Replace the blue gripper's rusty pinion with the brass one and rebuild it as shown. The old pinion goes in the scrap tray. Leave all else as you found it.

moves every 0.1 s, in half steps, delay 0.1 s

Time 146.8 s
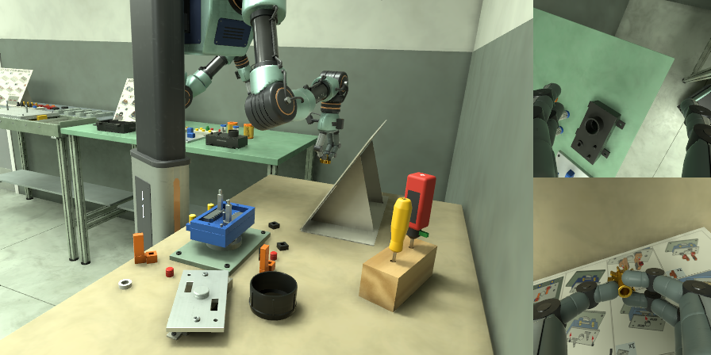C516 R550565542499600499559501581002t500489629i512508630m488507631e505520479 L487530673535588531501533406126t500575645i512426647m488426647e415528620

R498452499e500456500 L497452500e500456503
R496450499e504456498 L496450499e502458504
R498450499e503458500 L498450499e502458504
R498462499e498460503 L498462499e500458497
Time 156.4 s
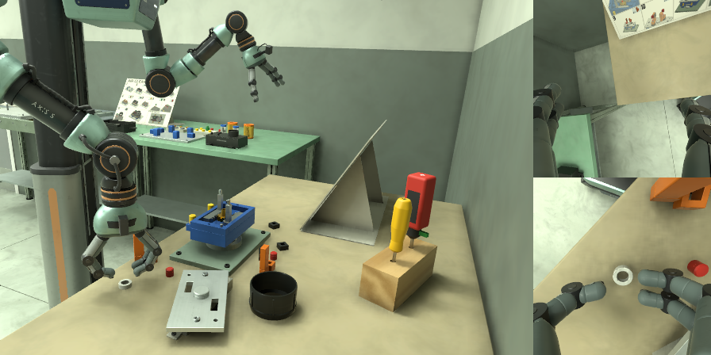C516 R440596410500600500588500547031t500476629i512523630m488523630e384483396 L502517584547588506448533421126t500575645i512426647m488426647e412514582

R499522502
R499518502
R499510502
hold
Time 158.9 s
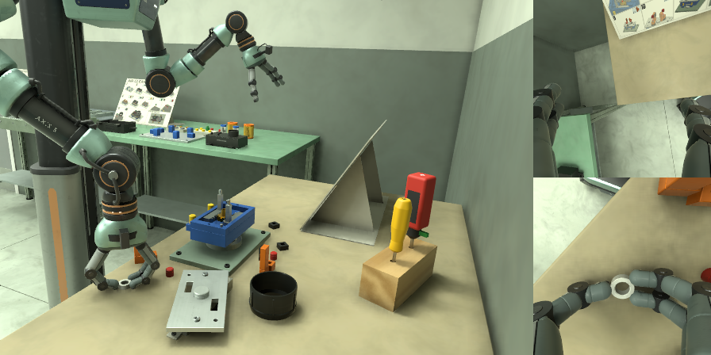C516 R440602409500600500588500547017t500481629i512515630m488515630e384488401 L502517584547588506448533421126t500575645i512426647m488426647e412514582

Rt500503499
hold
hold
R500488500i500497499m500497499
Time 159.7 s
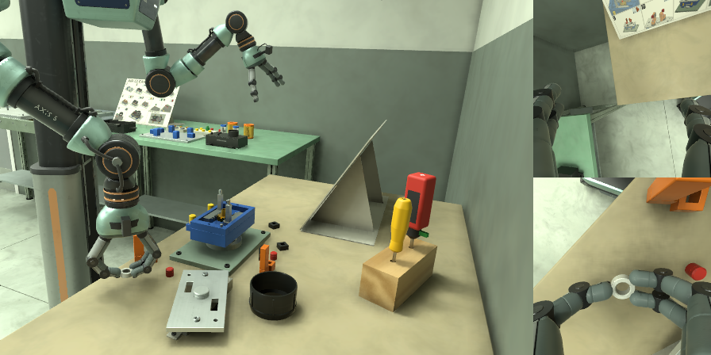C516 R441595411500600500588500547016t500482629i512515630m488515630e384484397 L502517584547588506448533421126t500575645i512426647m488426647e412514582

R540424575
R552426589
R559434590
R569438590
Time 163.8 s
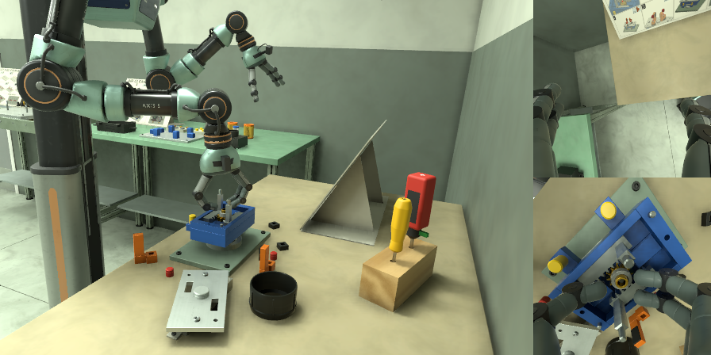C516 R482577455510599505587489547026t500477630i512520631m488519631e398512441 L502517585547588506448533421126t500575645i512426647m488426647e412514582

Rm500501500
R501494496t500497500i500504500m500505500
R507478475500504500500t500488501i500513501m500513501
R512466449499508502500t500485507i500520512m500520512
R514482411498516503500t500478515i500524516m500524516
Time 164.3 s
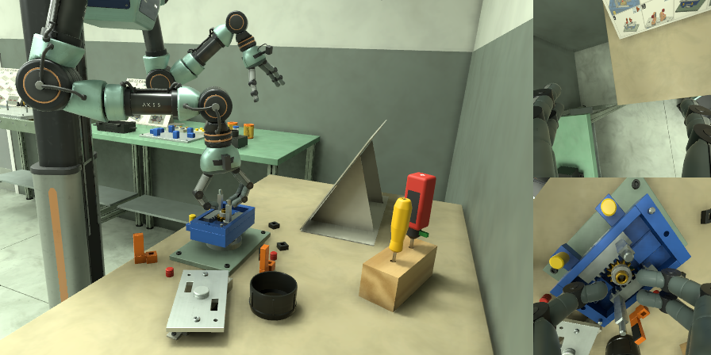C516 R482575453510599505588489546032t500475629i512524631m488524631e398511437 L502517585547588506448533421126t500575645i512426647m488426647e412514582

R514504381498522506500t500475514i500523512m500523512
R504520368499526507500t500478509i500515505m500515505
R497524365498526506500t500487503i500512502m500512502
R488526369498526506500i500507501m500507501
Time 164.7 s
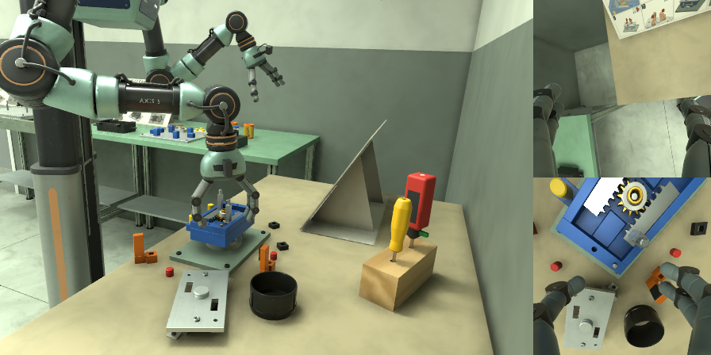C516 R485575431506600502594494533086t500447645i512551646m488551646e405504410 L502517584547588506448533421126t500575645i512426647m488426647e412514582

R482526377498526506500t500498500
R477526393499522504500t500499500
R479526410499518504500
R483526438498514503500
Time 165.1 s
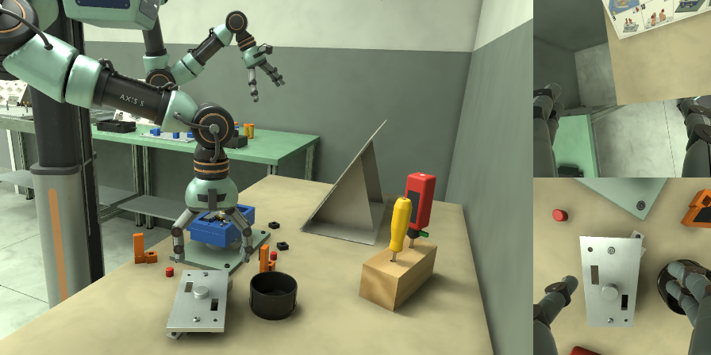C516 R482581404502600501599498515099t500442646i512558647m488558647e409490391 L502517584547588506448533421126t500575645i512426647m488426647e412514582

R489522466499510502500
R492514484
hold
hold
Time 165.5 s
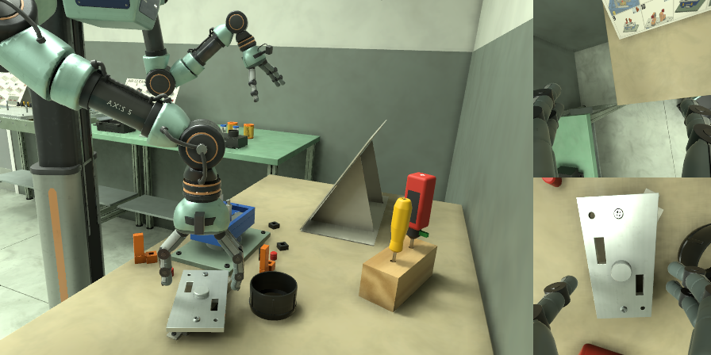C516 R480586394500600500600500507100t500441646i512558647m488558647e411488389 L502517584547588506448533421126t500575645i512426647m488426647e412514582

hold
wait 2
R496498502
hold
hold
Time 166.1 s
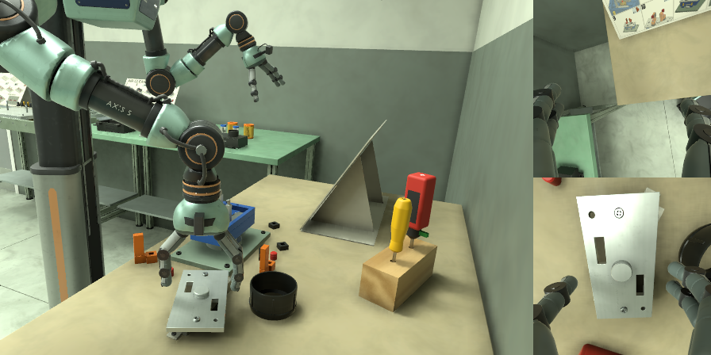C516 R479586394500600500600500507100t500441646i512558647m488558647e410488389 L502517584547588506448533421126t500575645i512426647m488426647e412514582

hold
R498510503
R496522505
R495526503
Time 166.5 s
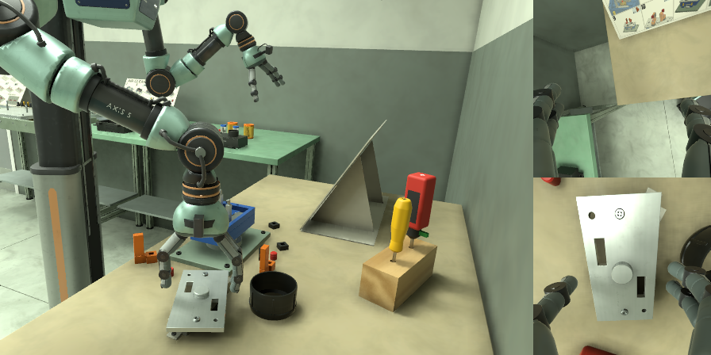C516 R479588395500600500600500507100t500441646i512558647m488558647e410489390 L502517584547588506448533421126t500575645i512426647m488426647e412514582

R498520503
R499520502
R497516500
R497510500
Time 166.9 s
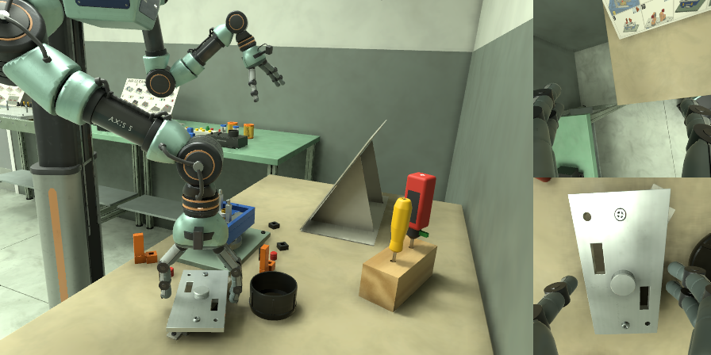C516 R479593395500600500600500507100t500441646i512558647m488558647e411493394 L502517584547588506448533421126t500575645i512426647m488426647e412514582

hold
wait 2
Rt500509500i500492500m500492500
Rt500513500i500489500m500489500
Ri500489500m500489500
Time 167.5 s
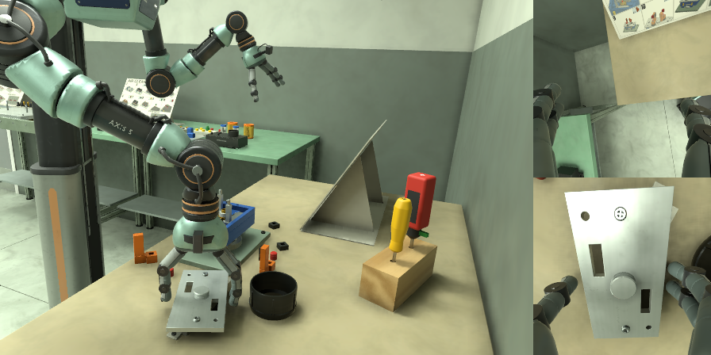C516 R479594395500600500600500507097t500442646i512557647m488557647e411494395 L502517584547588506448533421126t500575645i512426647m488426647e412514582

Ri500497499m500497499
Rt500500501i500496500m500496500
Rt500514500i500486500m500486500
Rt500527497i500476499m500476499
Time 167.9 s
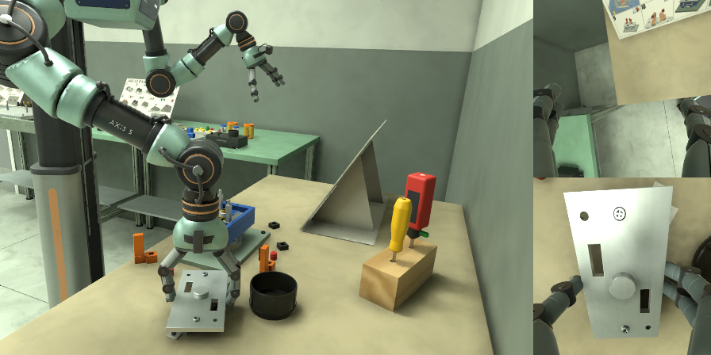C516 R479594395500600500600500507085t500449646i512551646m488551646e411494395 L502517584547588506448533421126t500575645i512426647m488426647e412514582

Rt500531495i500475498m500475498
Rt500534494i500472497m500472497
Rt500534494
Ri500471497
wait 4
R500496500
hold
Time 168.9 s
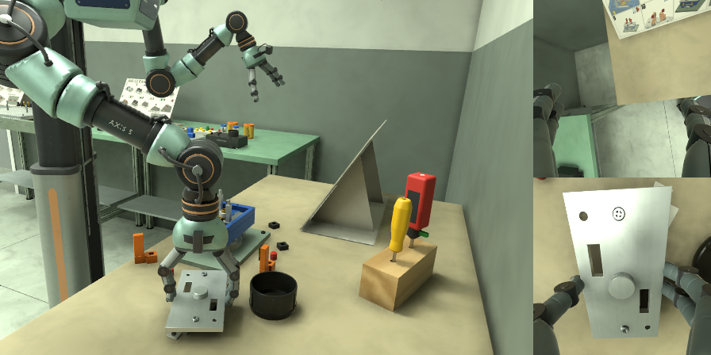C516 R479594395500600500600500507082t500450646i512549647m488549647e411494395 L502517584547588506448533421126t500575645i512426647m488426647e412514582

hold
hold
R499486502
R498470503
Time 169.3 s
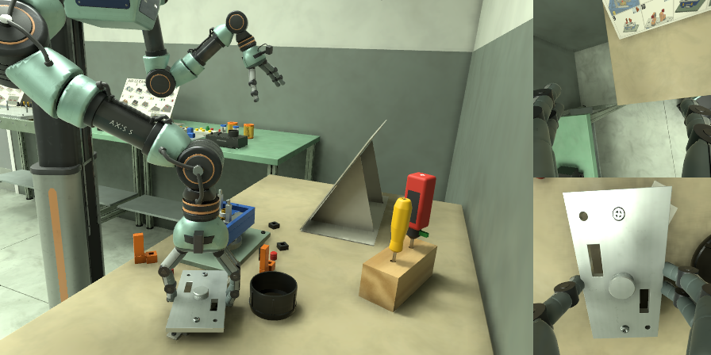C516 R479594395500600500600500507082t500450646i512549647m488549647e411494395 L502517584547588506448533421126t500575645i512426647m488426647e412514582

R495448509500502500500
R494430521500504500500
R491412547500512500500
R490406571500520500500
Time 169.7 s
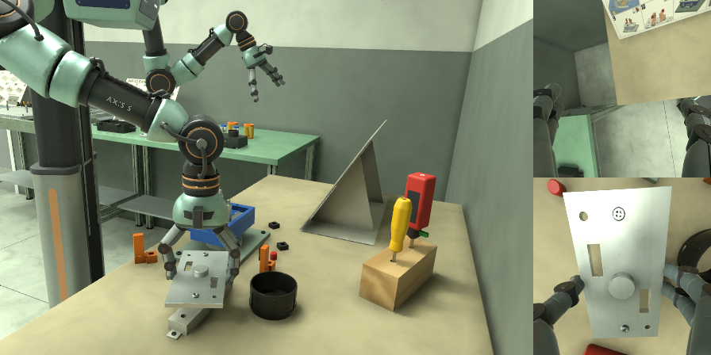C516 R479582398500600500600500505082t500450646i512549647m488549647e409487388 L502517584547588506448533421126t500575645i512426647m488426647e412514582

R490410591500524500500
R494420605500524500500
R498434616500524500500
R501448618500524500500
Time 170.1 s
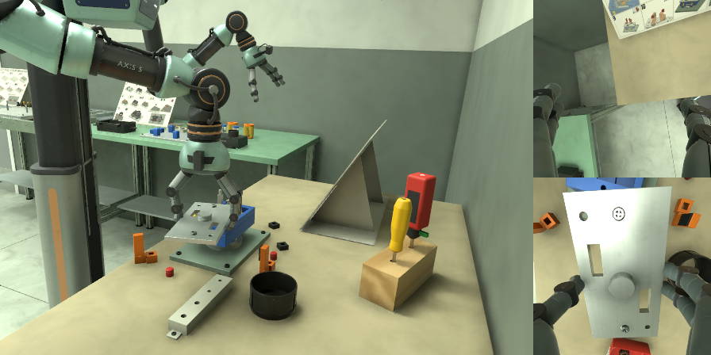C516 R477564418500600499599500488082t500450646i512549647m488549647e408482385 L502517584547588506448533421126t500575645i512426647m488426647e412514582

R506464612502522501500
R509478601502520501500
R512490595500518500500
R514500590500518500500
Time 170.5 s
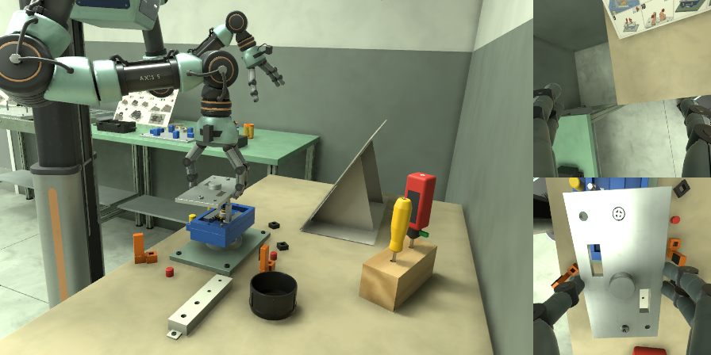C516 R479558441500600500596500472082t500450646i512549647m488549647e404504411 L502517584547588506448533421126t500575645i512426647m488426647e412514581

R510510574500514500500
R506518553500508500500
R502518527
R501508508
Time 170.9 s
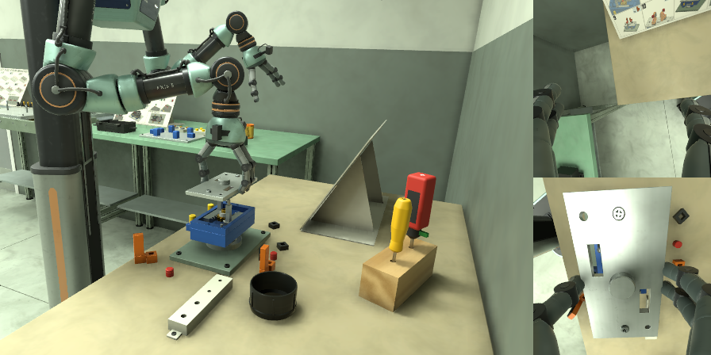C516 R482561455499600500593501464082t500450646i512549647m488549647e404513442 L502517585547588506448533421126t500575645i512426647m488426647e412514581

hold
hold
hold
hold
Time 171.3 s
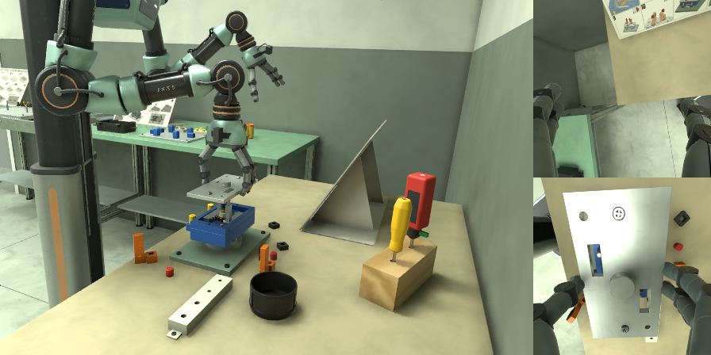C516 R482562455500600500593500464082t500450646i512549647m488549647e404513444 L502517584547588506448533421126t500575645i512426647m488426647e412514582

R497508500500502500500
R497518500
R497522500
R499520502
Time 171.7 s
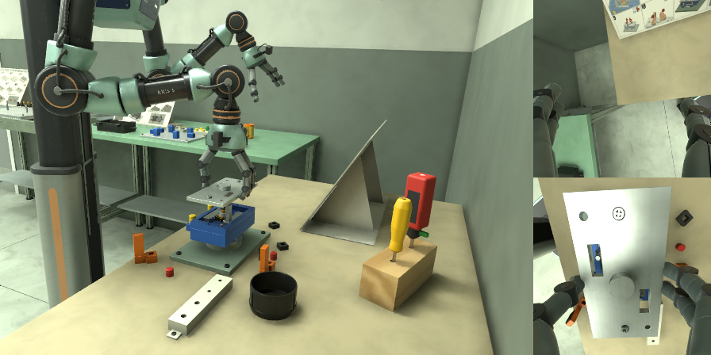C516 R482565455499600500593501463082t500450646i512549647m488549647e404513444 L502517585547588506448533421126t500575645i512426647m488426647e412514582

R497522500
R498526499
R498528499
R498528499
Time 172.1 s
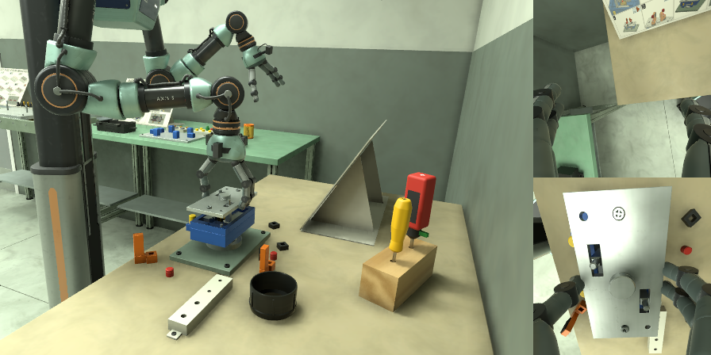C516 R482571455499600500593501463082t500450646i512549647m488549647e403513444 L502517585547588506448533421126t500575645i512426647m488426647e412514582

R497528500
R497526500
R500514500
hold
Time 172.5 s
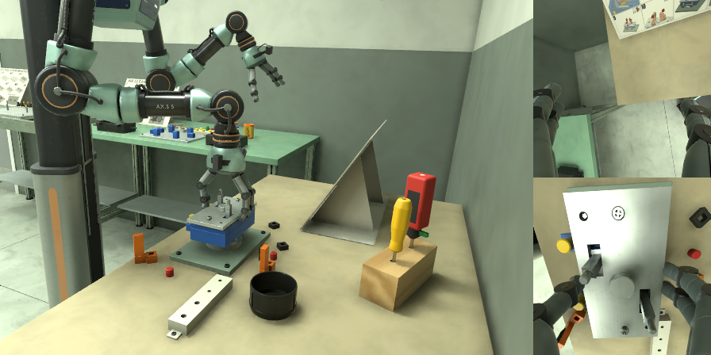C516 R482578455499600500593501463082t500450646i512549647m488549647e403513445 L502517585547588506448533421126t500575645i512426647m488426647e412514582

hold
R497500500t500527497i500477498m500477498
Rt500524499i500482500m500482500
Rt500506503i500495503m500495503
Rt500487504i500514503m500514503
Rt500477500i500522500m500522500
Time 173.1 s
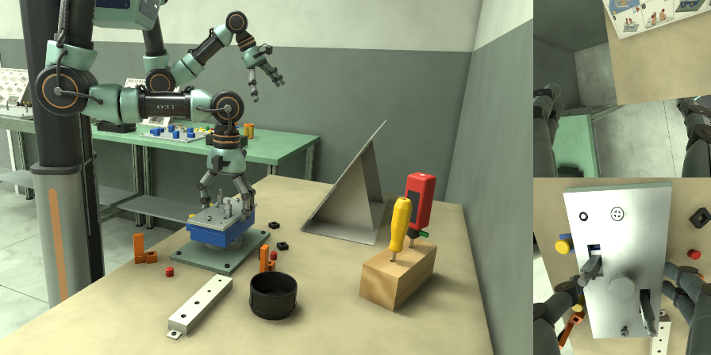C516 R482577455499600500593500463084t500449647i512550648m488550648e404513445 L502517585547588506448533421126t500575645i512426647m488426647e412514582

Rt500477498i500519499m500519499
Rt500486496i500513497m500513497
Ri500506498m500507498
Rt500497499i500504499
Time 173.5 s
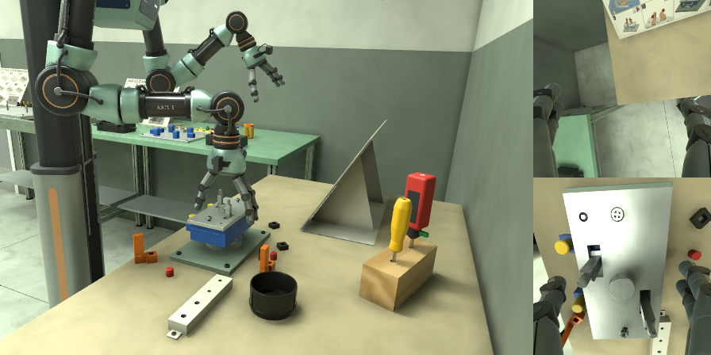C516 R482578456499600500593501463126t500427646i512571648m488571648e404513445 L502517585547588506448533421126t500575645i512426647m488426647e412514582

R500494497t500503499i500497499m500497499
R501470493t500512500i500489500m500489500
R507444485m500488500
R516428467t500511500i500489500m500489500
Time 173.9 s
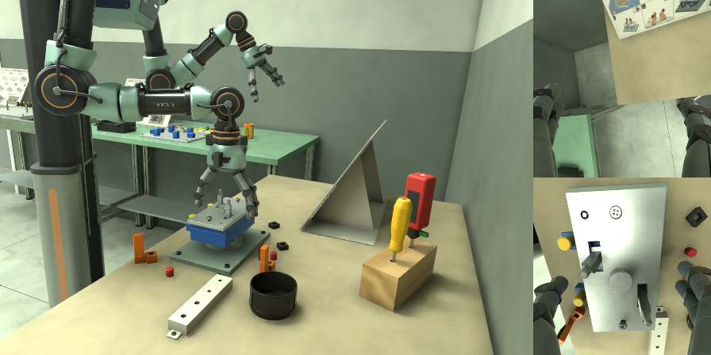C516 R483572454500600500593500463111t500435646i512564647m488564647e404513442 L502517585547588506448533421126t500575645i512426647m488426647e412514582

R524424450t500507500i500489500m500489500
R522432449t500506500i500489500m500489500
R521442458t500505500i500489500m500489500
R512458471t500506500i500489500m500489500
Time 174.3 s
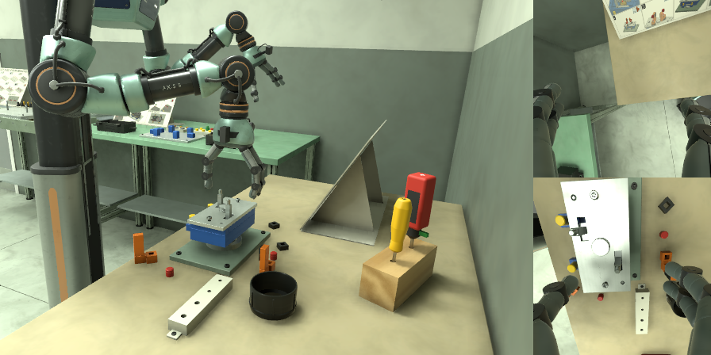C516 R487559445500600500593500463093t500443646i512553647m488553647e410512429 L502517584547588506448533421126t500575645i512426647m488426647e412514582

R505468484t500507500i500489500m500489500
R499482494t500508500i500489500m500489500
Rt500508500i500496500m500495500
Rt500509500i500495500m500495500
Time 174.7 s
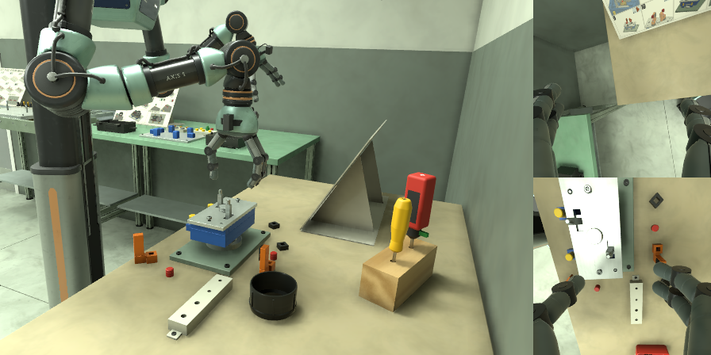C516 R489553442499600500593500463073t500451646i512541647m488541647e414510420 L502517585547588506448533421126t500575645i512426647m488426647e412514582

Rt500509500
Rt500504500i500499500m500499500
Rt500505499i500492499m500492499
Ri500498500m500499500
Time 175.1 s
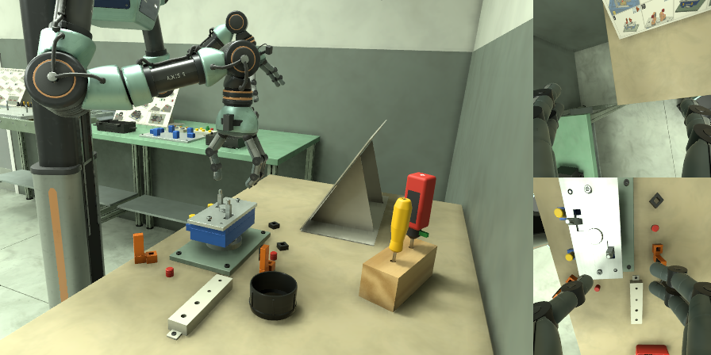C516 R489553442499600500593501463062t500459646i512538647m488538647e414510420 L502517585547588506448533421126t500575645i512426647m488426647e412514582

Rt500508499i500494499m500494499 B501500503
Rt500502500i500502500m500502500 B503499513
B506499527
B509499541
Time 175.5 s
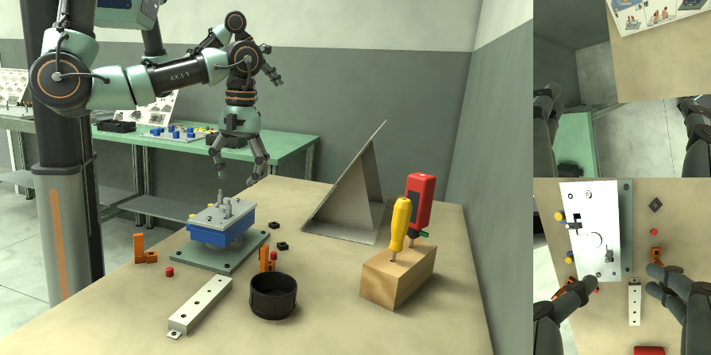C516 R491553444500600500594500465053t500464645i512534646m488534646e416510420 L501517587546588507450533420126t500575645i512426647m488426647e411514582

B512498554
Rt500499500 B514498563
B516498570
B517498573
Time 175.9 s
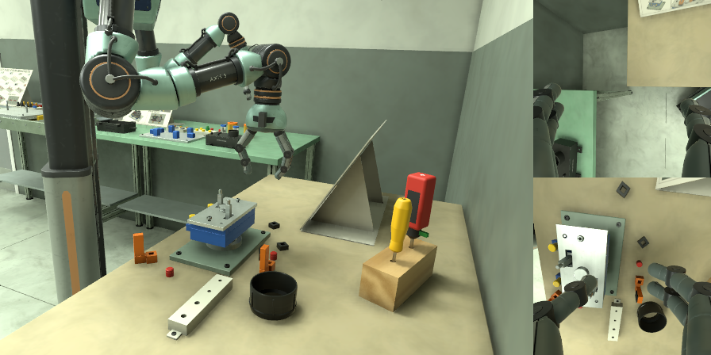C516 R505554461499600500598501481056t500463645i512536647m488536646e433510424 L491517603545588515464533413126t500575645i512426647m488426647e405514583

B517498575
R497498500 B516498572
B515498566
B513498559
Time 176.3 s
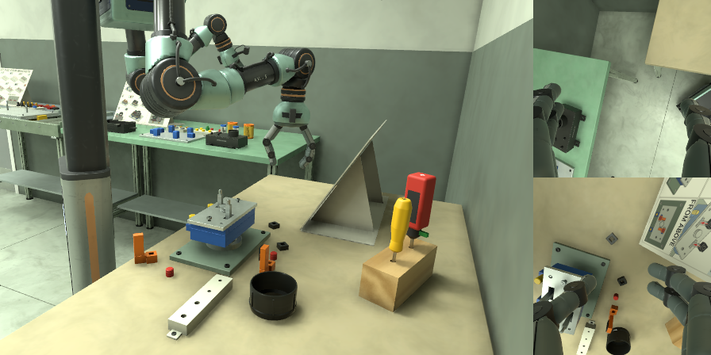C516 R519554486499600500600501503056t500463645i512536647m488536646e457510435 L475517622540588524484533407126t500575645i512426647m488426647e394514584

B510499546
B508499535
B505499520
hold
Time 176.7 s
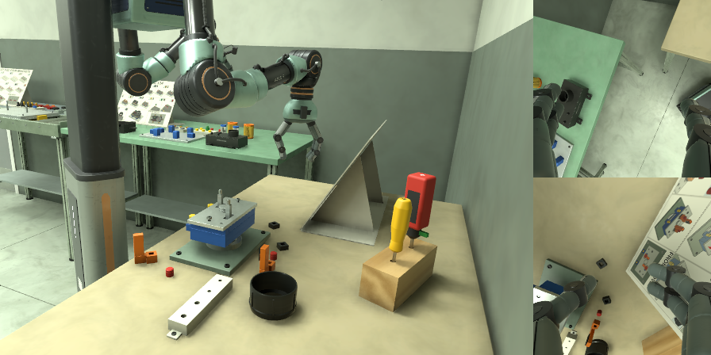C516 R525553502499600500599501516056t500463645i512536647m488536646e471510444 L463517632537588529496533406126t500575645i512426647m488426647e387514583

hold
hold
hold
hold
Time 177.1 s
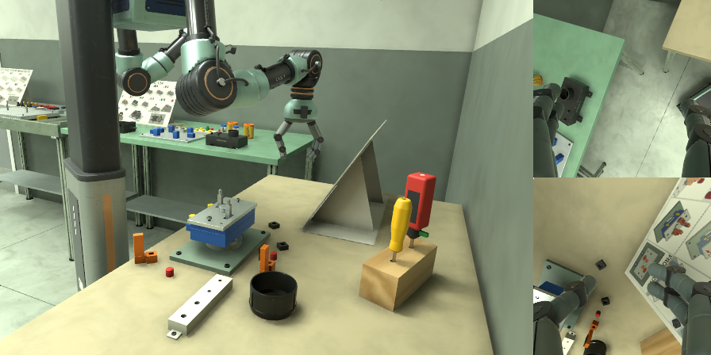C516 R525553502500600500599501516057t500463645i512536647m488536646e472510445 L463517631537588529496533406126t500575645i512426647m488426647e387514582

hold
R507466498501500496500
R521432493503500492500
R546412483505500491500
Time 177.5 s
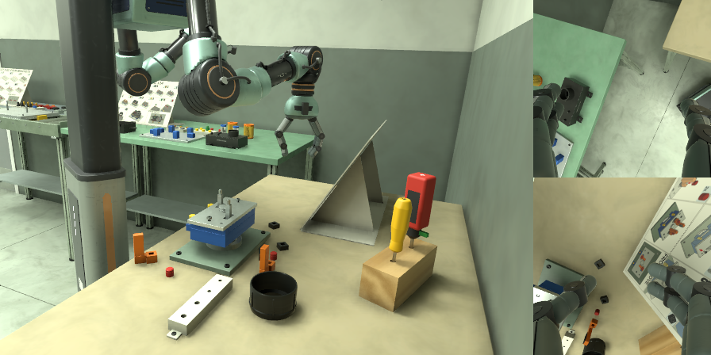C516 R526549503502600500599498516057t500463645i512536647m488536646e474509444 L463517632537588529496533406126t500575645i512426647m488426647e387514582

R568410472502502491500
R584416461499510492500
R591430455493522492500
R593442443488534496500
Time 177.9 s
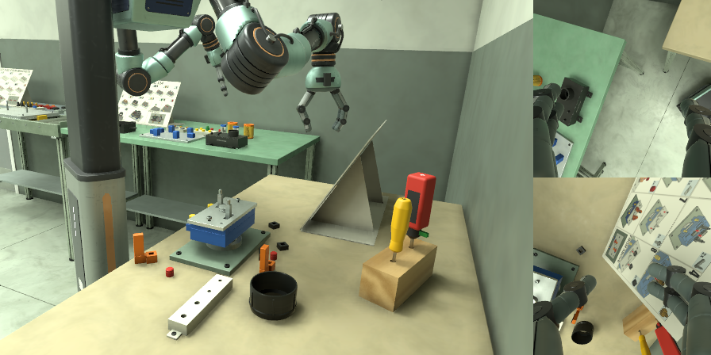C516 R542531496508600500599492511057t500463645i512536647m488536646e497495430 L463517631537588529496533406126t500575645i512426647m488426647e387514582

R592452432485540496500
R585464421483544499500
R582474412482546501500
R574488403482544504500
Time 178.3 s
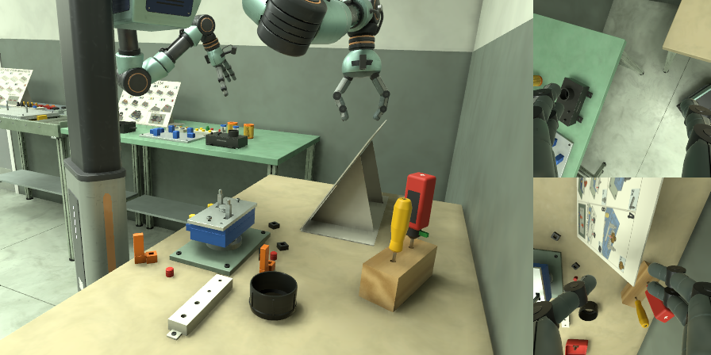C516 R562522481507599486598491482057t500463645i512536647m488536646e512478424 L463517632537588529496533406126t500575645i512426647m488426647e387514582

R570498392482544506500
R557510392484544508500
R549520389484544510500
R536532389487540513500
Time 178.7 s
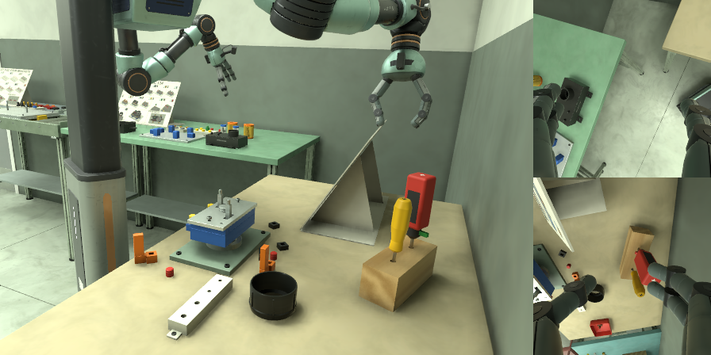C516 R577523457494596474587492451057t500463645i512536647m488536646e516471424 L463517631537588529496533406126t500575645i512426647m488426647e387514582

R526544393489534514500
R516550408493522512500
R506552431498508509500
R499546456499500507500
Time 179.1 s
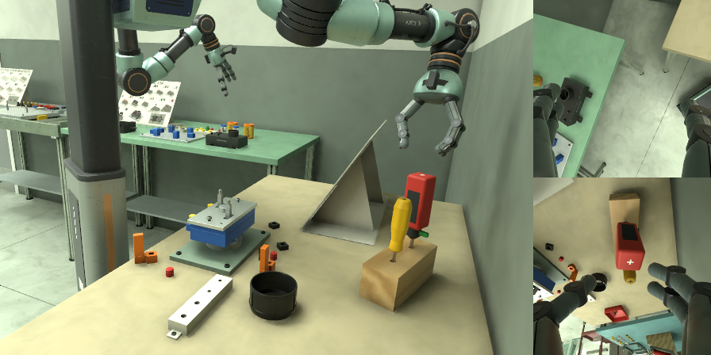C516 R582532436478593472575498433057t500463645i512536647m488536646e519473428 L463517631537588529496533406126t500575645i512426647m488426647e387514582

R496538479501498506500
R497522495
hold
hold
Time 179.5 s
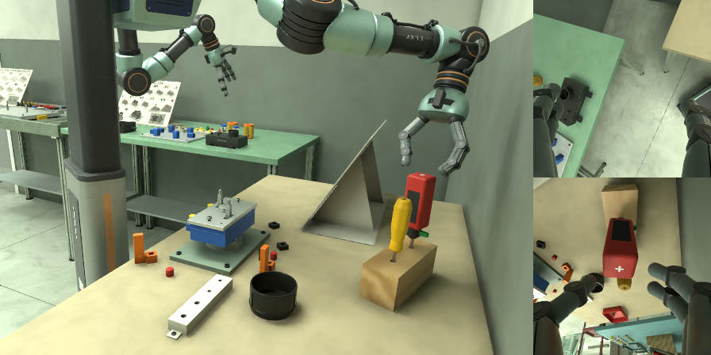C516 R582539431475593472575501434057t500463645i512536647m488536646e519476431 L463517631537588529496533406126t500575645i512426647m488426647e387514583

R496496499
R496500499500504500500
R496520502498518499500
R496542505500530497500
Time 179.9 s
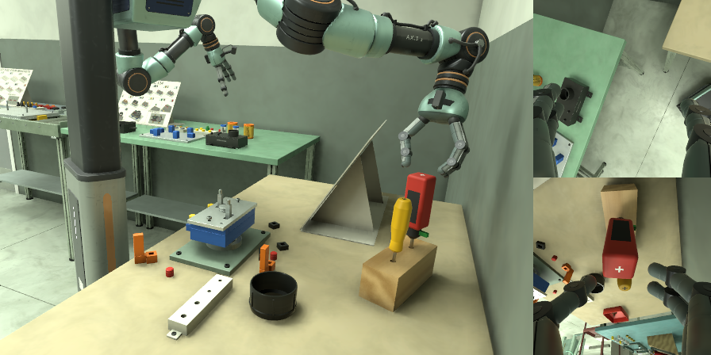C516 R582541431474593473571500430057t500463645i512536647m488536646e520477433 L463517631537588529496533406126t500575645i512426647m488426647e387514582

R498558503500522497500
R499564502
R496558502
R496548502
